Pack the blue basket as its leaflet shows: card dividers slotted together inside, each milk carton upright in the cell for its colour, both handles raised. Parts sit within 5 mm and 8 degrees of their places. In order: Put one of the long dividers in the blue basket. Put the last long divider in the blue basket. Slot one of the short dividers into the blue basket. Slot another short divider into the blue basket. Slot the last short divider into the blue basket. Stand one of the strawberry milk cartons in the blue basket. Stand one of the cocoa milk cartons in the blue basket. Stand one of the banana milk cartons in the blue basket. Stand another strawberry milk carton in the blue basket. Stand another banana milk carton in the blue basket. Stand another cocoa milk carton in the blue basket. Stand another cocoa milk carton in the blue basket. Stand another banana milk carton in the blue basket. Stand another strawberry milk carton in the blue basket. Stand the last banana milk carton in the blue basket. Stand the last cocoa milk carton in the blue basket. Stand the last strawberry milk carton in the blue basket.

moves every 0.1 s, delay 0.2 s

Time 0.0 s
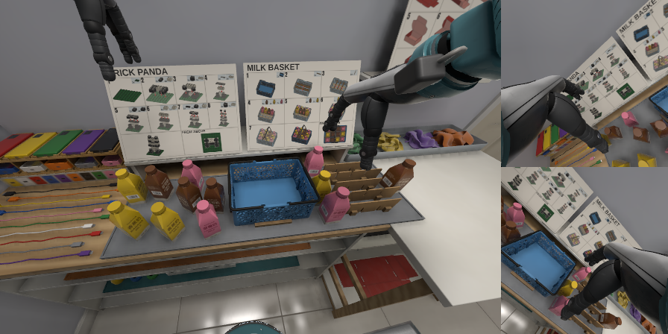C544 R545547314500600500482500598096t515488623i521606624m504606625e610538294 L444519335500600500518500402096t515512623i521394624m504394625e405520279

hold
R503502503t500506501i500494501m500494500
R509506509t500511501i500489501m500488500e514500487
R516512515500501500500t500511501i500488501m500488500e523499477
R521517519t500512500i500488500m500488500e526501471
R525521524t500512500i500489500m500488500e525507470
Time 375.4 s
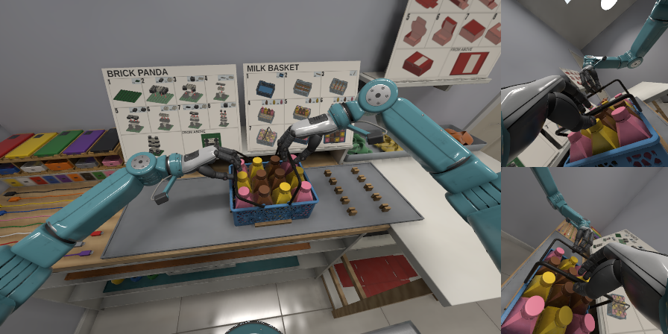C544 R528577337474597497404475509017t515531624i521563625m504563626e609565291 L489585333578563509442576472019t515470625i521437625m504437626e399581265

R486500498501500492500
R487501498501500493500
R488501499501500493500
R489501499501500494500
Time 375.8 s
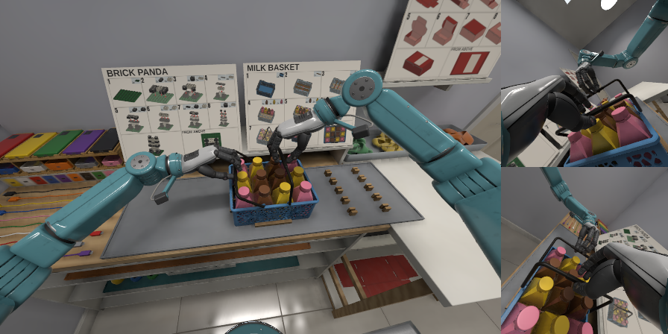C544 R522577336487599498401487509017t515531624i521563625m504563626e604561296 L489585333578563509442576472019t515470625i521437625m504437626e399581265

R491500499501500495500
R494501499501500496500
R495500500501500497500
R497501500500500498500
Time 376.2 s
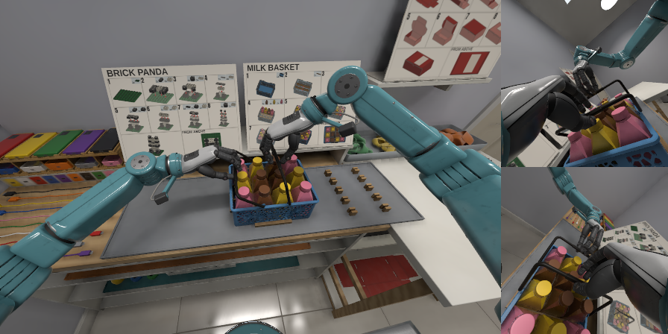C544 R518577336495600499401495509017t515531624i521563625m504563626e599559300 L489585333578563509442576472019t515470625i521437625m504437626e399581265

hold
hold
hold
R498501500
R497502499
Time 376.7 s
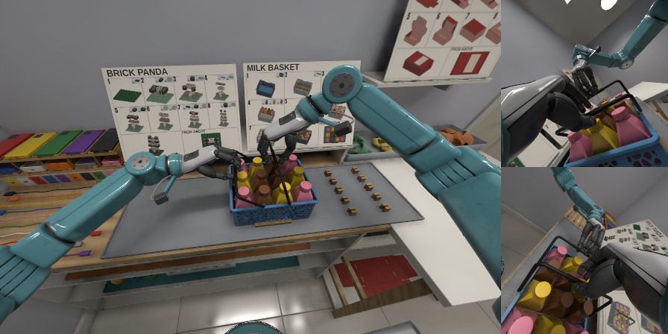C544 R518577336498600499400498509017t515531624i521563625m504563626e597559301 L489585333578563509442576472019t515470625i521437625m504437626e399581265

R497502499
R498501499
R498501500
hold
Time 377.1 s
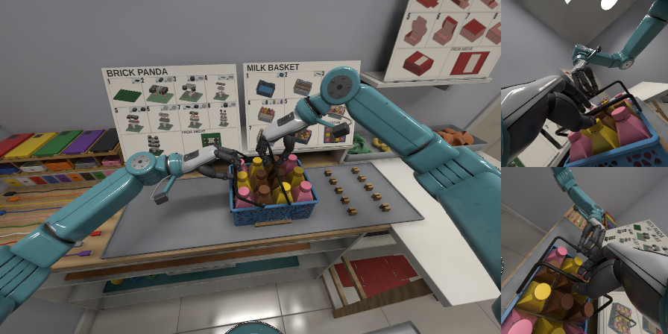C544 R516578336498600499400498509017t515531624i521563625m504563626e597559302 L489585333578563509442576472019t515470625i521437625m504437626e399581265

hold
hold
R500493500t500494500i500506500m500505500
R500485499t500486500i500511500m500511500
R502477500t500483500i500516500m500514500 L502500500
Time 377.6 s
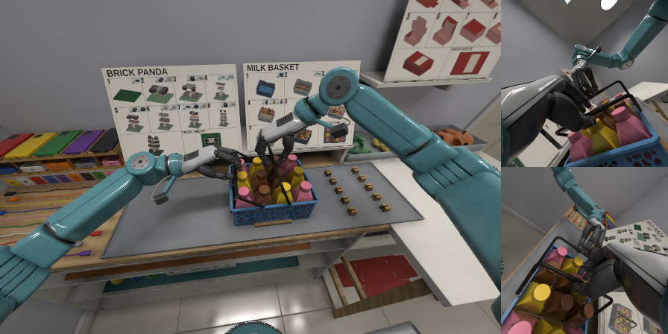C544 R516578336498600499400498509017t515531624i521563625m504563626e596559302 L489585333578563509442576472019t515470625i521437625m504437626e399581265

R506475500t500483500i500517500m500515500 L503499500
R519482499500504499500t500483500i500517500m500517500 L504497501500500501500
R531492497500508499500i500512500m500513500 L505494501500500502500
R539498496500510500500 L507491501500500502500
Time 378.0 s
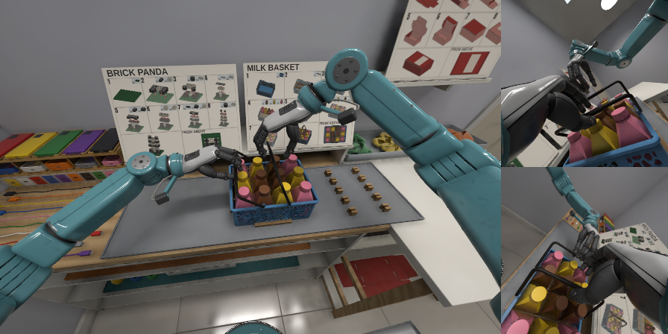C544 R517570336498600500400498509048t515514625i521579625m504577626e596555303 L490585333578562509442576472019t515470625i521437625m504437626e399581265

R541499497500510500500t500498500 L507490502500500502500
R542499497500510499500 L508490502500500502500
R541499497499510499500e530492473 L509491501500500502500
R541499498499510500500e529490471 L510492501500500502500
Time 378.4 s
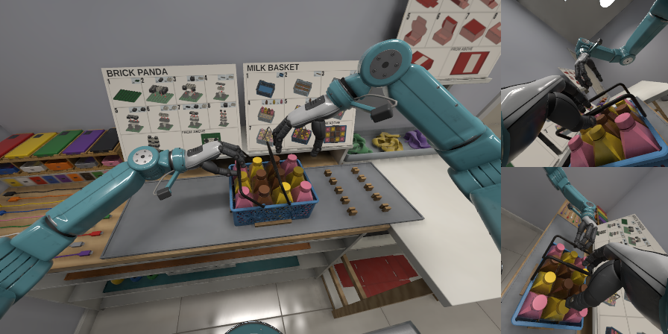C544 R532568334498600500402498522072t515503625i521591625m504590626e608554295 L492582333576565509440575472019t515470625i521437625m504437626e399578268

R542500498500510500500 L510492502
R543499498500510499500 L510493502
R543497498500510499500 L511492502e503492508
R542498499500510499500 L512494501
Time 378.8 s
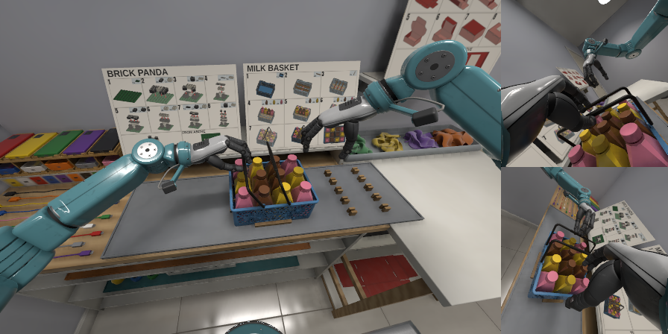C544 R550568333498600500407498536072t515503625i521591625m504590626e620551283 L496579334574567509438573472019t515470625i521437625m504437626e401575271

R540499499500509499500 L512495501
R536499499499508499500 L512496501
R530499499500507500500 L512496501
R522500499500506500500 L512498501
